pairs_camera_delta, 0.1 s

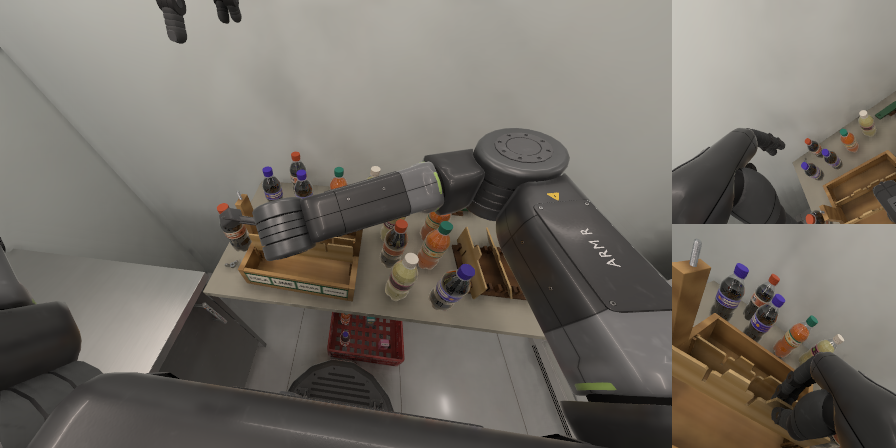R -55 36 515, 2 59 81, 21 -79 57, 0, tips 15 40 124, 23 53 126, 7 54 125, -10 43 56, -22 42 51. L -147 -234 253, 0 64 76, -12 76 -64, 96, tips 15 12 123, 24 -105 124, 6 -106 125, -10 -40 66, -22 -39 60. Head 7 50. Camera 1486, 0 -64 -77

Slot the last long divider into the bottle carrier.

R: position x=+1 y=+4 z=+5 rotation rx=-0.1 ry=-0.7 rz=+0.6 thumb thumb_x=+3 thumb_y=+16 thumb_z=-6 index index_x=-2 index_y=-9 index_z=-3 middle middle_x=-1 middle_y=-6 middle_z=-3 ring ring_x=+0 ring_y=-1 ring_z=+0 little little_x=+1 little_y=-1 little_z=+1 | L: position x=+0 y=+0 z=+0 thumb thumb_x=+0 thumb_y=+0 thumb_z=+0 index index_x=+0 index_y=+0 index_z=+0 middle middle_x=+0 middle_y=+0 middle_z=+0 ring ring_x=+0 ring_y=+0 ring_z=+0 little little_x=+1 little_y=+0 little_z=+1
